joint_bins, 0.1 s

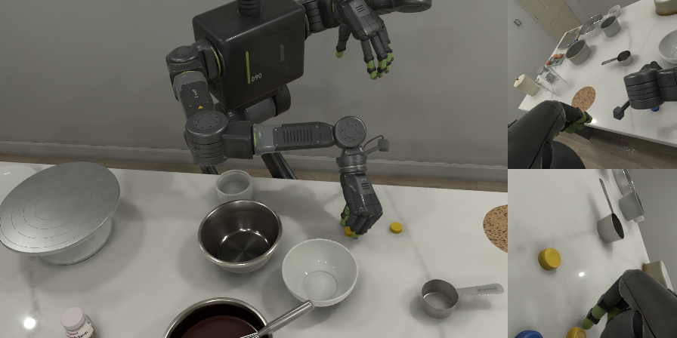R joints 97 22 -92 79 -132 87 -124, 641 -158 18, 0 -38 -93, 100 -9 4, 25, tips 18 5 125, 17 49 125, 5 40 64, -10 38 59, -22 37 54. L joints 118 17 -63 98 78 -114 75, 436 22 282, 0 0 -100, -100 0 0, 96, tips 15 12 123, 21 -106 124, 4 -106 125, -13 -107 122, -28 -104 102. Torso joints 230. Camera 1150 -657 884, -65 35 -68, 55 83 -11

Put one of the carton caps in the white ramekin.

128 128 129 127 130 128 126 82 128 126 128 128 128 128 128 128 128 128 128 128 128 128 128 128 128 128 128 128 128 128 255 128 128 128 128 128 128 128 128 128 128 128 128 128 128 128 128
